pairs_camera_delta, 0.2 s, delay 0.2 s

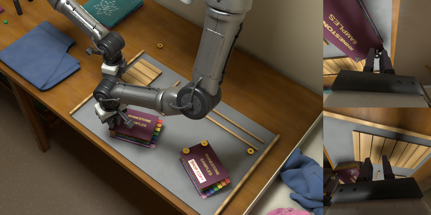R -173 -111 1629, 0 58 81, 31 -77 56, 26. L -170 47 1531, 0 58 81, -85 43 -31, 16. Base. Camera 2185, 0 -58 -81

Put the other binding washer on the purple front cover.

R: position x=+0 y=+0 z=+0 rotation rx=+0.1 ry=+0.0 rz=+0.0 | L: position x=-1 y=+7 z=+9 grip=-16 | base forward=+0 left=+0 turn_left=+0.0
